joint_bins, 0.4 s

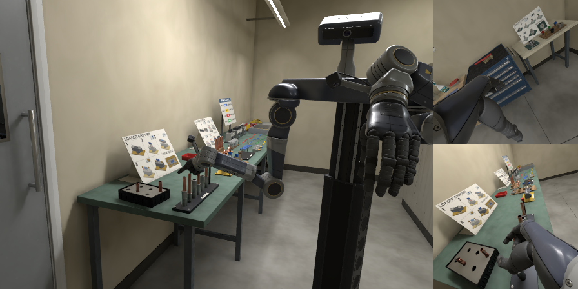R joints 52 8 -19 104 -56 -89 132, 291 -581 185, 33 -74 -59, -91 -41 -1, 17, tips 15 25 124, 15 69 126, 7 43 70, -10 41 64, -21 39 57. L joints 57 96 -62 105 63 -98 69, 516 269 416, 13 -5 -99, -89 -45 -9, 96, tips 15 12 123, 21 -106 124, 4 -106 125, -13 -107 122, -28 -104 102. Torso joints 666. Base. Camera 1027 432 561, -67 -72 -20, -73 68 3

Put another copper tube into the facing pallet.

143 183 129 60 146 133 139 46 128 128 128 128 128 128 128 128 130 128 128 129 129 128 129 129 128 128 128 128 128 128 255 128 128 128 128 128 128 128 128 128 128 128 128 128 128 128 128 128 128 128
